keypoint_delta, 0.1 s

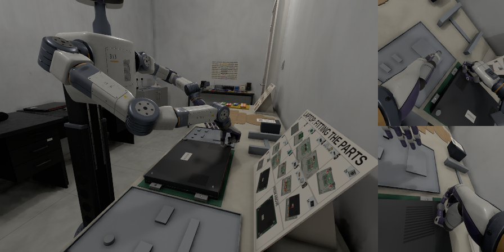R 198 361 826, 2 100 2, 75 -3 66, 9, tips 17 30 107, 18 63 109, 6 45 70, -10 42 62, -21 40 56. L 105 270 966, 1 50 -86, -70 -61 -37, 30, tips 56 -104 74, 27 -143 97, 4 -154 102, -18 -145 97, -40 -123 85. Base. Camera 380, 1 30 95, 100 -3 0

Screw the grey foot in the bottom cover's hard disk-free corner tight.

R500501501497500497504500503t501497499i500504500m500500499r500500499l500500500 L500500500504503502497498499t501500500i500500500m500501501r500500500l500500500 B500500500
